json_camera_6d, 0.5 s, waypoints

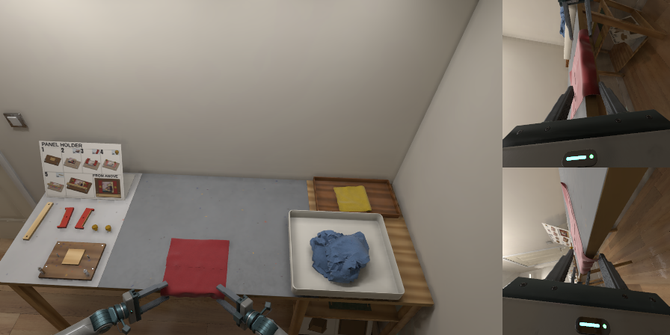R -131 536 1381, -74 -29 61, -3 91 41, 62. L -366 525 1388, 78 -23 58, -2 92 40, 62. Base. Camera 1349, 2 -71 -70
{"right": {"position": [-0.131, 0.536, 1.381], "rotation": [0.673, -0.282, 0.684, -0.030, 0.914, 0.406], "gripper": 0.062}, "left": {"position": [-0.366, 0.525, 1.388], "rotation": [0.619, 0.327, -0.714, -0.024, 0.916, 0.399], "gripper": 0.062}, "base": [0.000, 0.000, 0.000]}

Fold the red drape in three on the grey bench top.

{"right": {"position": [-0.133, 0.532, 1.346], "rotation": [0.673, -0.282, 0.684, -0.030, 0.913, 0.406], "gripper": 0.062}, "left": {"position": [-0.366, 0.521, 1.351], "rotation": [0.619, 0.326, -0.714, -0.023, 0.917, 0.399], "gripper": 0.062}, "base": [0.000, 0.000, 0.000]}
